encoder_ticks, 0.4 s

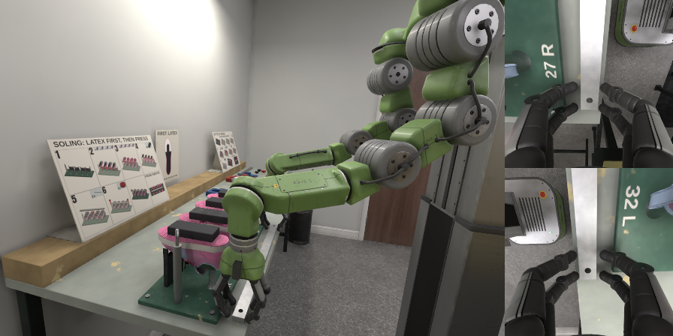R joints -14 -22 70 29 28 -93 42, 450 -104 819, 0 0 -100, 100 0 0, 33, tips 19 -25 146, 18 24 146, -18 24 146, -18 -24 146. L joints 22 -14 59 37 30 -97 8, 450 348 818, 0 0 -100, -100 0 0, 33, tips 18 25 146, 18 -24 147, -18 -24 146, -18 24 146. Torso joints 824. Base. Camera 333 781 1219, 23 -95 -18, -97 -25 5
1886,1803,2848,2380,2363,989,2528,33,19,-25,146,18,24,146,-18,24,146,-18,-24,146,2300,1883,2718,2467,2385,939,2134,33,18,25,146,18,-24,147,-18,-24,146,-18,24,146,824,0,0,2048

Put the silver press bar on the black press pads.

1886,1805,2838,2381,2357,1002,2522,33,19,-25,147,18,24,146,-18,24,146,-18,-25,147,2300,1886,2710,2466,2380,951,2128,33,18,25,146,18,-25,146,-18,-25,146,-18,25,146,824,0,0,2048
